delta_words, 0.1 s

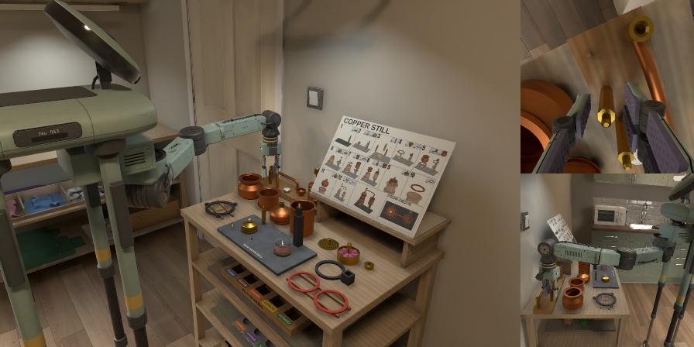R 43 639 1568, 0 100 0, 97 0 24, 35. Base. Camera 715, 0 38 93, 100 0 0

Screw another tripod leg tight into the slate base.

R right 0 close 27
